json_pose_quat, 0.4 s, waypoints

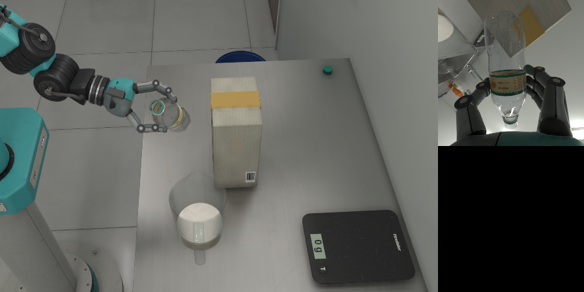R 520 -94 262, 94 -21 -27, 33 77 55, 48, tips 0 -36 121, 19 26 123, 0 27 123, -19 26 123. Camera 600 -778 976, 3 63 -77, 100 -5 -1
{"arm": {"position": [0.520, -0.094, 0.262], "rotation": [0.593, 0.320, 0.729, 0.119], "gripper": 0.048, "thumb": [0.000, -0.036, 0.121], "index": [0.019, 0.026, 0.123], "middle": [0.000, 0.027, 0.123], "ring": [-0.019, 0.026, 0.123]}}

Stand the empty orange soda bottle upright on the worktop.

{"arm": {"position": [0.511, -0.068, 0.228], "rotation": [0.595, 0.298, 0.739, -0.101], "gripper": 0.033, "thumb": [0.000, -0.012, 0.116], "index": [0.019, 0.013, 0.120], "middle": [0.000, 0.013, 0.120], "ring": [-0.019, 0.013, 0.120]}}
